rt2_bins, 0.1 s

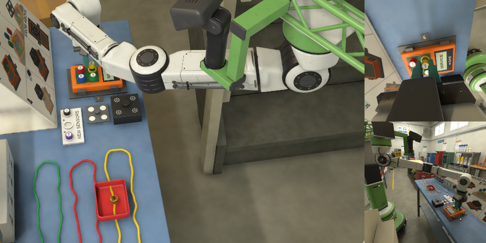R 930 204 73, 0 0 -100, -54 -84 0, 18. Base. Camera -173 918 1417, 43 -45 -78, -68 -73 4

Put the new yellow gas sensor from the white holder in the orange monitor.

0 128 128 127 128 128 128 254 128 128 128
